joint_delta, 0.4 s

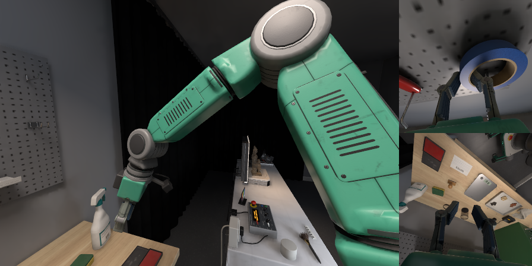R joints 158 11 20 112 -9 -34 -31, 492 -166 382, 22 26 -94, -76 64 0, 30. L joints 143 7 -29 62 11 28 2, 741 602 775, 83 44 35, -47 88 0, 18. Torso joints 495. Base. Head -45 7. Camera 110 -64 660, 70 -70 -13, -71 -70 0

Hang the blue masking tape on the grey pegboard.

L499500502515497516502482 B500500500
